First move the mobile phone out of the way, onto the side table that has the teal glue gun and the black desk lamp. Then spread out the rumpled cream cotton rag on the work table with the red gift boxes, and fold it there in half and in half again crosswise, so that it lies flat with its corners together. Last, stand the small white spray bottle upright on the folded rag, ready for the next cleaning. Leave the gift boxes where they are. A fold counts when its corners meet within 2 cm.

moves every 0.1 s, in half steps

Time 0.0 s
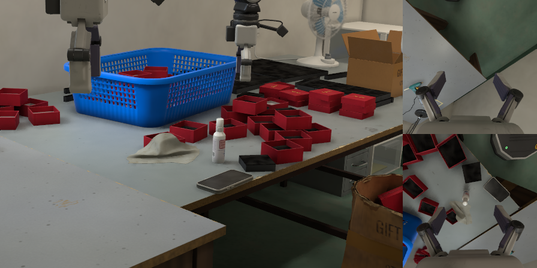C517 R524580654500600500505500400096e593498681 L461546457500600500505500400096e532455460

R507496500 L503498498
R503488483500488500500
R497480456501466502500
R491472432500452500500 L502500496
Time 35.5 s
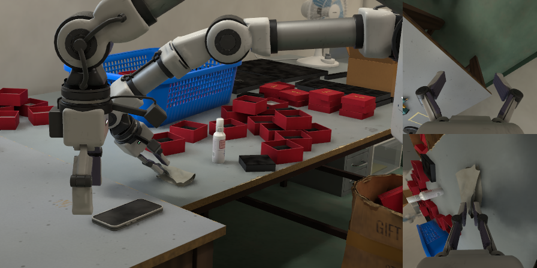C517 R474628622552573545445568452014e513548594 L461586457500600500505500400096e532495460

R504470481481498522500
R521488491471498532500
R535498498463498539500
R545500499456496546500
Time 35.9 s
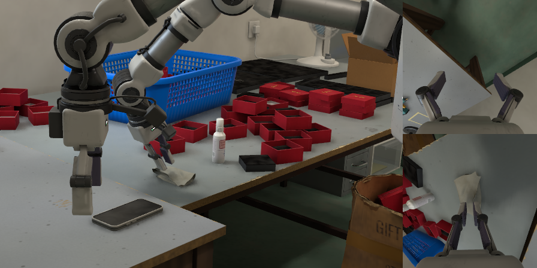C517 R479627620532590529433543440014e516524599 L461586457500600500505500400096e532495460

R549502498451496552500
R545508496454496550500
R536520496463498539500
R522532497478498522500
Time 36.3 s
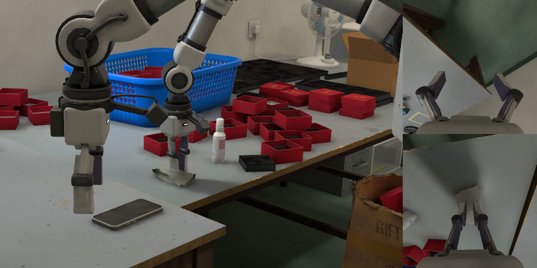C517 R487630619501600502427502431014e525507618 L462586457500600500505500400096e532495460

R509538499
R503528501
R502508499
R497474502
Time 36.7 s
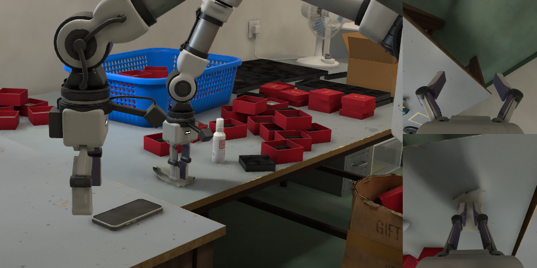C517 R487634619500600500428500431014e525510621 L461587457500600500505500400096e532495460

R485448510
R461454521
R442480529
R449510524
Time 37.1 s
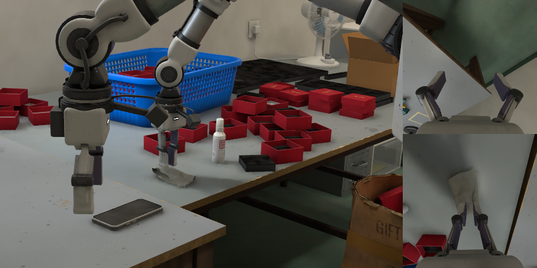C517 R478627624500600500428500431014e526509622 L462586457500600500505500400096e532495460

R470526513
R491534504
R500532500
R503520501
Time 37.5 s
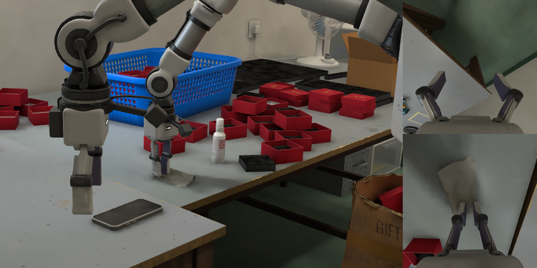C517 R475634625501600500428500431014e523516620 L462586457500600500505500400096e532495460

R504502499501500502503
R506472498
R509442496500502500528
R524428486
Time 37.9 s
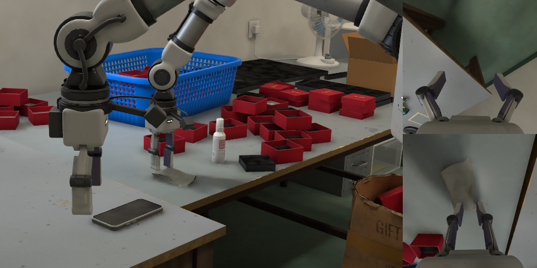C517 R476627625500600500427500431040e524512621 L461587457500600500505500400096e532495460

R544434476500500500540
R553440472500500500526
R553446472
R538464482
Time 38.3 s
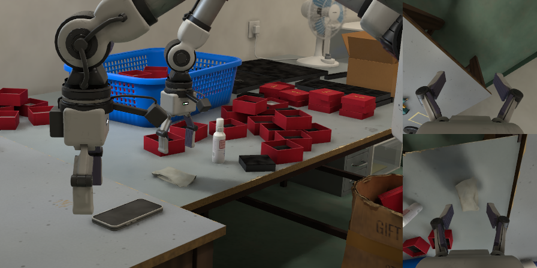C517 R486616620499600500427499431070e532498623 L462586457500600500505500400096e532495460

hold
R504496499
hold
hold
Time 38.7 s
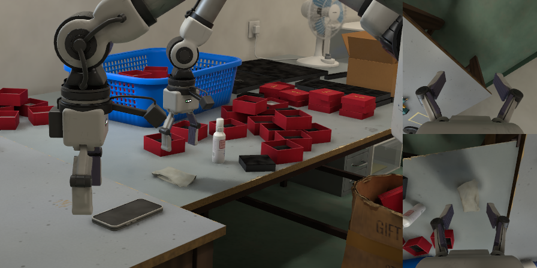C517 R487615619500600500427500431070e533496623 L461587457500600500505500400096e532495460

hold
hold
hold
hold
R501500497
